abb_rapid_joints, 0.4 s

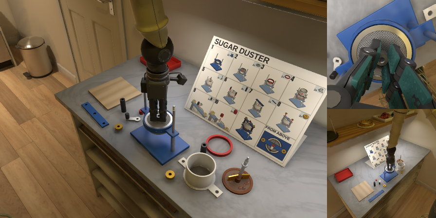R joints 139 13 -20 126 19 -12 33, 532 -433 127, 0 0 -100, -97 -25 0, 13. Torso joints 775. Base. Camera -46 -654 680, 72 25 -65, 33 -94 0
MoveAbsJ [139.1,13.0,-20.4,126.4,18.9,-11.8,33.2], vmax, fine, tool0;
g_MoveTo 13.2;
Set_torso [774.7];
Set_base [0.0,0.0,0.0];

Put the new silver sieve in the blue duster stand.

MoveAbsJ [139.1,13.1,-20.4,126.4,18.9,-11.8,33.2], vmax, fine, tool0;
g_MoveTo 59.4;
Set_base [-0.1,0.0,0.0];
